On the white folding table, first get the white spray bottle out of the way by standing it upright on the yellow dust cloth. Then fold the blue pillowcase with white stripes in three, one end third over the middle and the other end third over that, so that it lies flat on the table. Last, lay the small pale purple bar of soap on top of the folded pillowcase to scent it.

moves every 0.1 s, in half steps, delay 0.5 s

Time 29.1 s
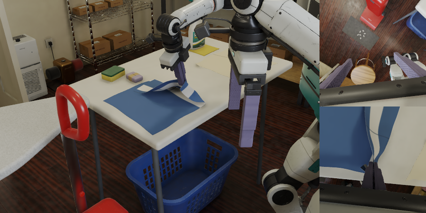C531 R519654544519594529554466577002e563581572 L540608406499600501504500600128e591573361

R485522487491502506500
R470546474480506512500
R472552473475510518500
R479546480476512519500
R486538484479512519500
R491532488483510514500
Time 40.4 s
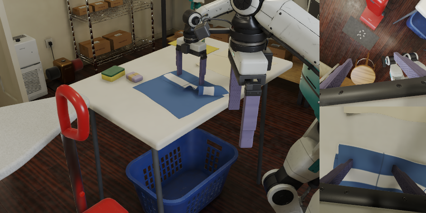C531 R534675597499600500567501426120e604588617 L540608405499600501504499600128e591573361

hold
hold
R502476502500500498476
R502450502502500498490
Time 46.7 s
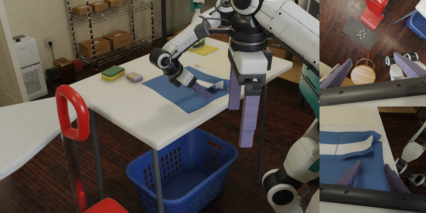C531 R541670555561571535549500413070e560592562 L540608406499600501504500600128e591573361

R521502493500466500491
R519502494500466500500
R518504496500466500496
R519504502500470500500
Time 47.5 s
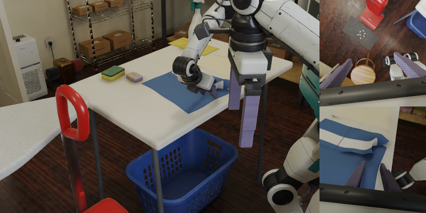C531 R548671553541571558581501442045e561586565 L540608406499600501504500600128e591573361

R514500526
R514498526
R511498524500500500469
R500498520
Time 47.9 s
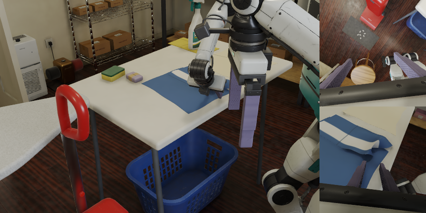C531 R552672555530571564590501457041e562584568 L540608406499600501504499600128e591573361

R489500515500502500460
R484502510
R485502507
R491500504
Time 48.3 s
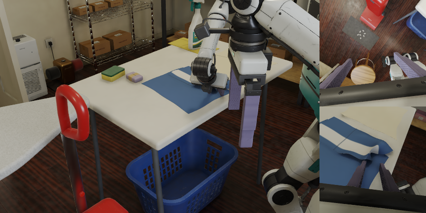C531 R555672561530571564590501457041e563583574 L540608406499600501504499600128e591573361

R495500503
hold
hold
hold
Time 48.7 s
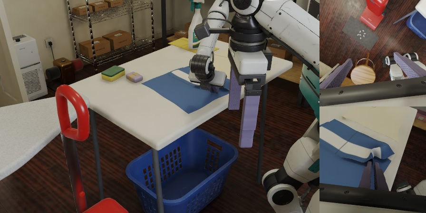C531 R553672564530571564590501457000e564583575 L540608406499600501504500600128e591573361

R499498484
R496496470
R495494464
R495494464e489496468
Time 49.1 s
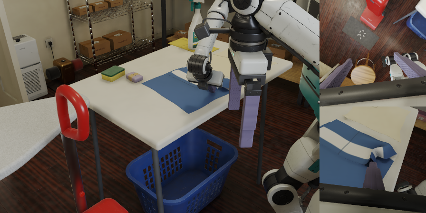C531 R552672565530571564590501457000e564583575 L540608406499600501504500600128e591573361

R494490460
R489484457500500500514
R487478460495502503508
R486474470488506509516
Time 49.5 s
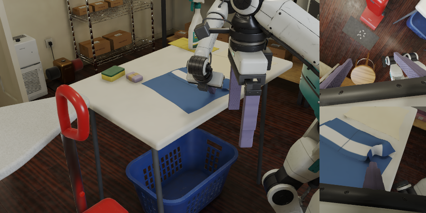C531 R551672560530571564590501457000e563583572 L540608405499600501504500600128e591573361

R492474491479510515500
R498478511472514520515
R503480522466516522500
R503478524464518522512
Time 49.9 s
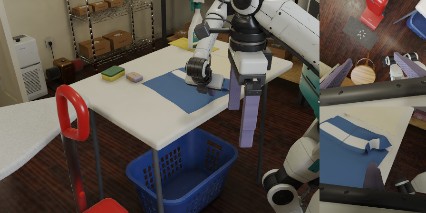C531 R549669552530571564590501457000e561583565 L540608406499600500504500600128e591573361

R501476522466518522500
R500476520466518522509
R502478520470516521500
R502482518475514518500
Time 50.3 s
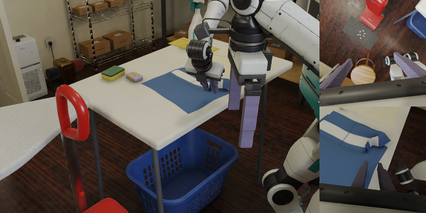C531 R548663552524586544585503448029e567575581 L540608405499600501504499600128e591573361

R500490510486508509500
hold
hold
R500500500
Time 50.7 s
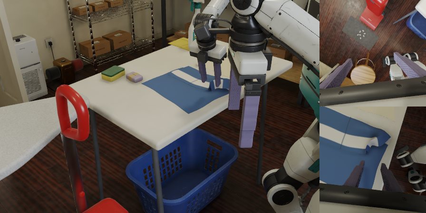C531 R548659556514597521578502437050e578572597 L540608406499600501504499600128e591573361

R501502504500500500495
R502510520497506503500
R504518538495510505491
R504522546493512506500
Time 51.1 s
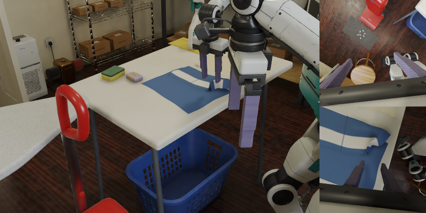C531 R548657557509599511575501434050e588572607 L540608405499600501504499600128e591573361

R503526544495512505500
R502532528497508503500
R501538514498504502500
R501540506
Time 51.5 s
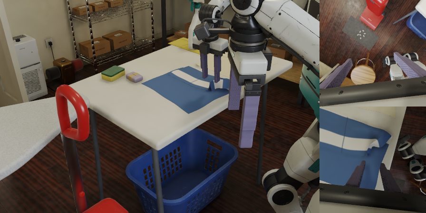C531 R549659561507599509572501431041e592574610 L540608405499600501504499600128e591573361

R501536506500500500503
R502520502
R500506500
R500500500500500500496
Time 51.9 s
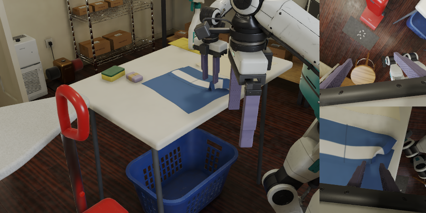C531 R549666568505600505568501426041e598577614 L540608406499600501504499600128e591573361

R500500500500500500460
R500500500500500500460
R500500500500500500464
hold
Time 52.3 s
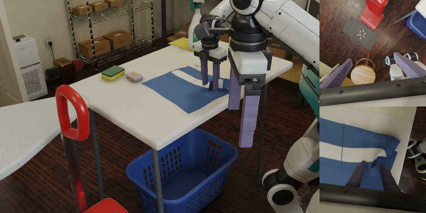C531 R550671569505600505568500426044e597579614 L540608406499600501504500600128e591573361

hold
hold
hold
hold
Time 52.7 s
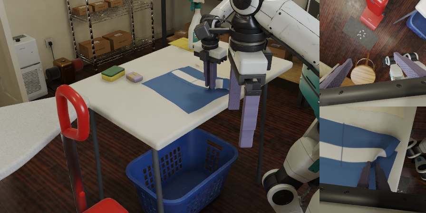C531 R550671569505600505568500426003e597579614 L540608406499600501504500600128e591573361

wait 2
R497490495488506490500
R496480489477512480500
R494480483470514476500e491496494
R496486480468514474500
R495492478464514475500
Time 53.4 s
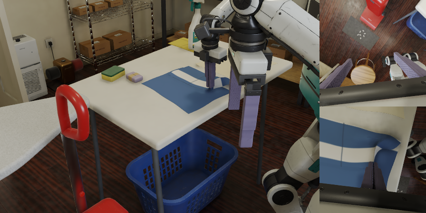C531 R550671569505600505568500426003e597579614 L540608406499600501504500600128e591573361

R495498478462514475500
R495502478462514475500
R496506480462514475500
R496508482462512477500
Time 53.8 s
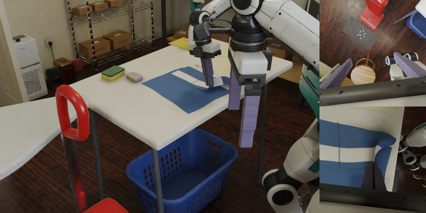C531 R549667566519597487560478423003e596579613 L540608406499600501504500600128e591573361

R498510488465510481500
R499508494479506490500
R499502496493502497500
hold
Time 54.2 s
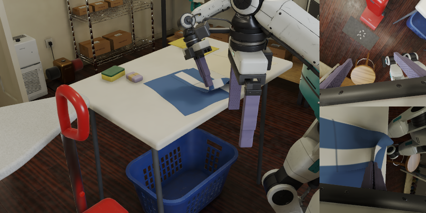C531 R548667561534584459544447428003e592584611 L540608406499600501504499600128e591573361

R500500500500500500500
hold
hold
R499508504
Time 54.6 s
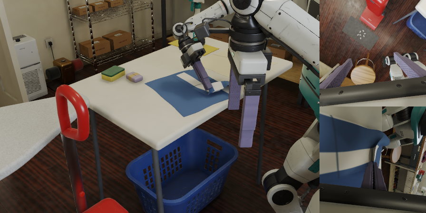C531 R547669559540570441533429438003e588592607 L540608406499600501504500600128e591573361

R498516509500500500515
R496518511500500500511
R494516511
hold
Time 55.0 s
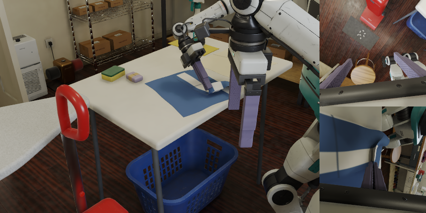C531 R547669559540570441533429438003e588592607 L540608406499600501504500600128e591573361

R497502505
R491488516
R483472528502500500508
R483464526512498508500
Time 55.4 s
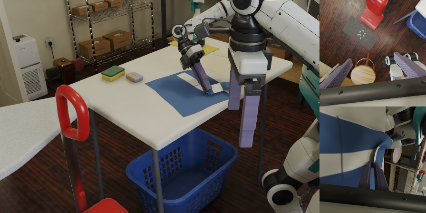C531 R547672561540570441533429439013e587593606 L540608406499600501504500600128e591573361

R489466515523498513514
R498474502532498518500
R503482495537496521508
R504484491542496524500e524454517
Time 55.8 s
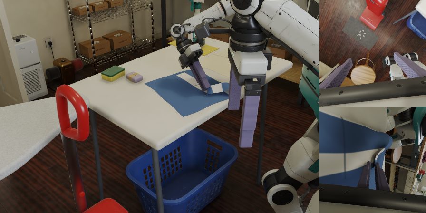C531 R545670563540570441533429438014e587593606 L540608406499600501504500600128e591573361

R504482491542496524509e521454512
R504480491542496526500
R507480492542496524506
R505480493537496521500
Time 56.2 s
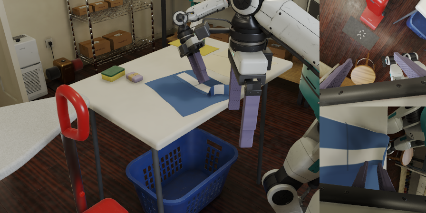C531 R543664566533584456541445427035e590586609 L540608406499600501504500600128e591573361

R505486495530496516500
R503492497516498509500
hold
hold
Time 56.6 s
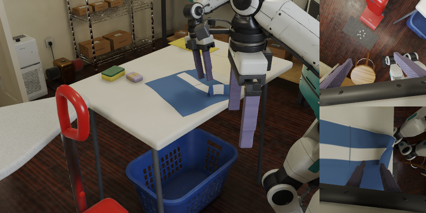C531 R544659564513599490552485416050e595575612 L540608406499600501504500600128e591573361

hold
R522504495498502502503
R545508492499506504506
R555510490497508505500
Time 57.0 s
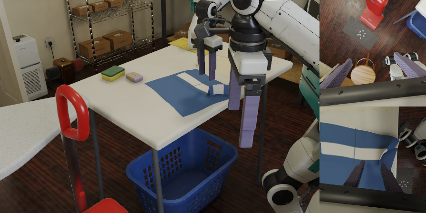C531 R545657563505600505554501416050e594572611 L540608405499600501504500600128e591573361

R555510490497506505510
R555510490497506505500
R551508489497506505500
R531504493
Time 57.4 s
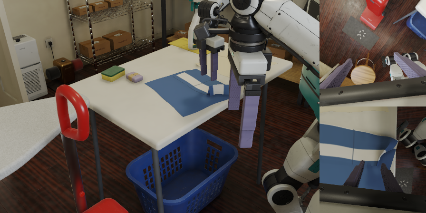C531 R550658562504600504552501414050e597573613 L540608406499600501504500600128e591573361

hold
hold
hold
R500506508498512498495
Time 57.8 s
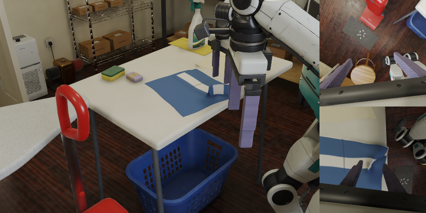C531 R560660561500600502548501412060e604575617 L540608406499600501504499600128e591573361

R500514518498524498489e513500505
R499518523500530500500
R497516523500532500486
R498522521500528500500
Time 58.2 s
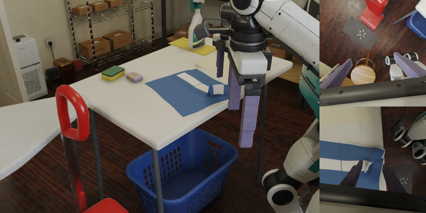C531 R563660560500600501547501412060e606576618 L540608406499600501504500600128e591573361

R499526516500522500500
R500530510500512500500
R499532504
R498530502
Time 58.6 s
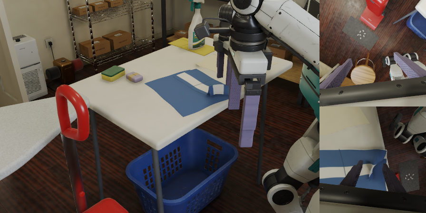C531 R562663564501600500528500404047e609577619 L540608405499600501504500600128e591573361

R498528500
R500524500
R500520500
hold
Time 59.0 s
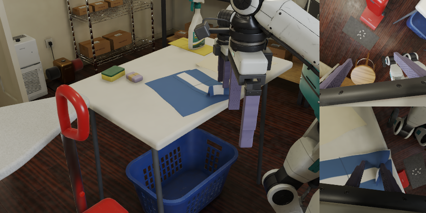C531 R562670567501600500518500402047e610579620 L540608406499600501504500600128e591573361

R502508500
hold
hold
hold
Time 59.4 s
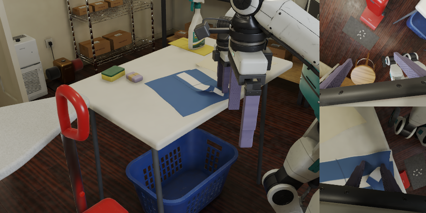C531 R562674567500600500518500402046e609580619 L540608405499600501504500600128e591573361

R500504500498500498500
R500502500494500499500
hold
hold
hold
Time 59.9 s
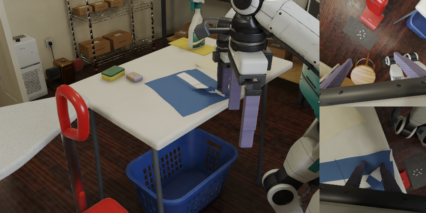C531 R562675567500600500518500402046e608580619 L540608405499600501504500600128e591573361

R501504504500500498508
R500504508500500498516
R501502512502500500500
R501502512502500500524
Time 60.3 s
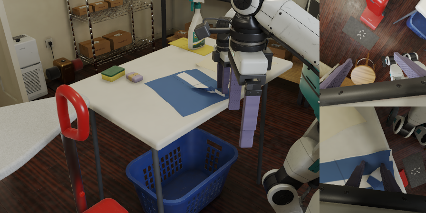C531 R562675567500600497518497402046e610581620 L540608405499600501504499600128e591573361

R498502511502500500500
R498504511502500500508
R498502511
R498502511500500500508
R498502511
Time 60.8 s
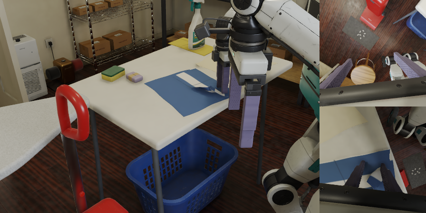C531 R562675568501600498518497402059e610581620 L540608405499600501504499600128e591573361

R498502509500500500500
hold
R500502502
R500502502500500500500
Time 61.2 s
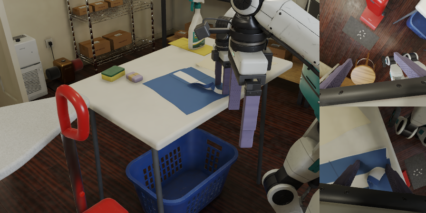C531 R561675570501600499518499402078e611581620 L540608405499600501504499600128e591573361

hold
R502498500
R502478500
R498456500500500500497
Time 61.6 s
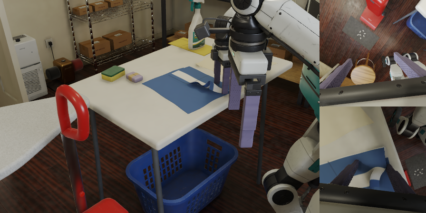C531 R561675572500600500518500402086e612581620 L540608405499600501504500600128e591573361

R496440499
R494438499500500498490
R479448498e491482498
R461464498500500500490e474480491
R452480496e465482487
R456490497498500500500e466486485
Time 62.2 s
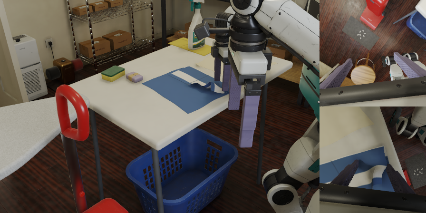C531 R561669572500600500518500402086e614579621 L540608406499600501504500600128e591573361

R473496498e479492490
R492498500500500500500e491498496
R500500500
hold
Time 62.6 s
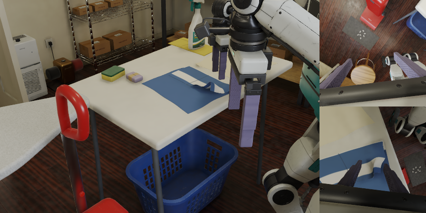C531 R555659571500600499518499402066e609576619 L540608406499600500504500600128e591573361

hold
hold
R500520502
R499538504502500500500
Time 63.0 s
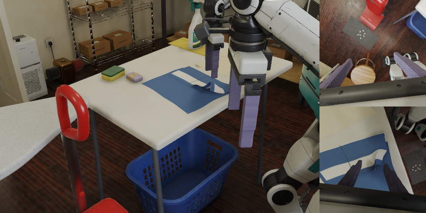C531 R550658571501600499518499402066e607575618 L540608406499600501504499600128e591573361

R499544504
R498542502
R500536500500500502500
R502532498
R503530495
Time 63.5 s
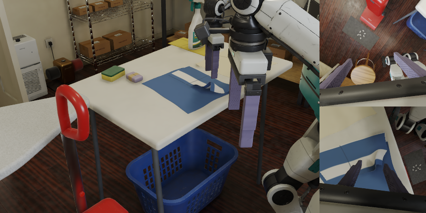C531 R550661571501600499518499402066e606576618 L540608405499600501504500600128e591573361

R502526498
R502522498
R502520498
R500512498
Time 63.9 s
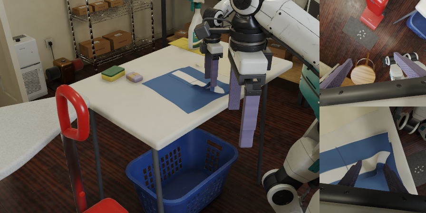C531 R550669571500600500518500402066e604578617 L540608406499600501504500600128e591573361

hold
hold
hold
R500506500498500500509
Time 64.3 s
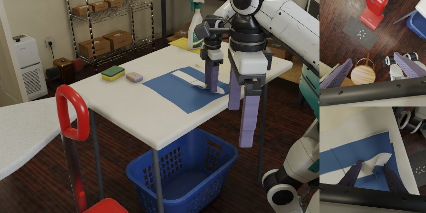C531 R551675571500600500518500402066e603580617 L540608406499600501504500600128e591573361

R499506496
R500506492500500498519
R502506489
R504506489500500500524
R504506491
R506506491498500498510
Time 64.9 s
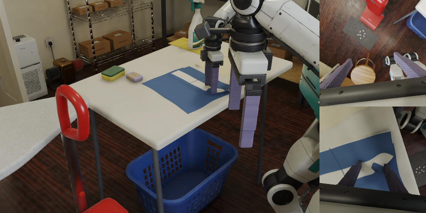C531 R551675571500600499518499402066e603580617 L540608405499600501504499600128e591573361

R505504487
R506506489498500498509
R505506487
R506508491
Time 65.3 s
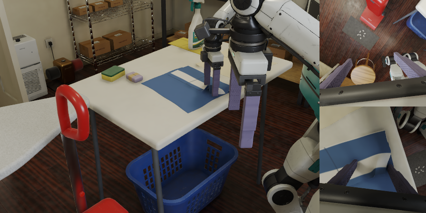C531 R551675569500600500518500402095e602580616 L540608405499600501504499600128e591573361

R505508493498500498500
R505506495
hold
hold
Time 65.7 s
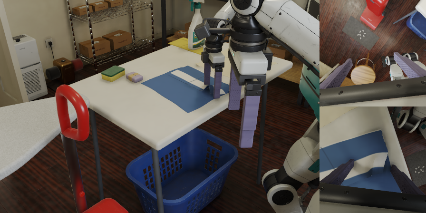C531 R551675566500600500518500402115e600580615 L540608405499600501504500600128e591573361

hold
hold
R503478497498500498494
R502452498498500498490e511480504
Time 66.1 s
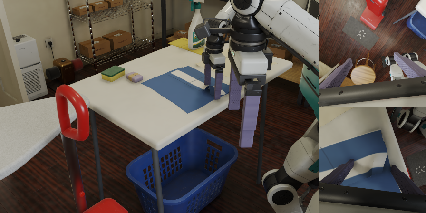C531 R551675565499600501518501402114e600580615 L540608405499600501504500600128e591573361

R493442508498500498475
R492450520500500498460
R488470529500500498460
R486492530500500500474
R490512519
R497528507
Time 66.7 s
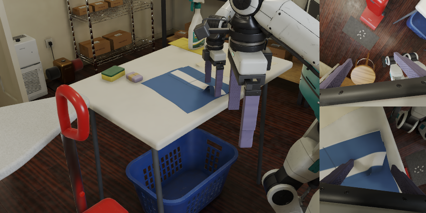C531 R551670565500600500518500402114e601578616 L540608406499600500504500600128e591573361

R500532500
R500530498
R499528496
R503528493
